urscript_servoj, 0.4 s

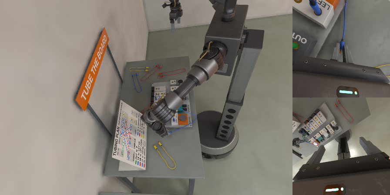R joints 130 13 -86 115 -83 41 -164, 382 -67 1402, 0 0 -100, 0 -100 0, 110. L joints 67 66 -121 86 -51 15 -32, 277 500 890, -33 -27 -91, -63 77 0, 12. Torso joints 939. Base. Camera -26 1034 2083, 39 -51 -77, -89 -41 -18
servoj([2.2751, 0.2229, -1.5030, 2.0005, -1.4565, 0.7144, -2.8674]) # right
rq_move(0) # right
servoj([1.1678, 1.1549, -2.1085, 1.5070, -0.8827, 0.2670, -0.5575]) # left
rq_move(228) # left
set_torso([0.939])
set_base([0.000, 0.000, 0.0000])

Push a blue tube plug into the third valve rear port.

servoj([2.2744, 0.2228, -1.5051, 1.9975, -1.4570, 0.7138, -2.8714]) # right
servoj([1.0885, 1.3317, -2.0533, 1.3962, -0.7836, 0.4302, -0.4241]) # left
rq_move(254) # left
set_base([0.000, 0.000, -0.0002])
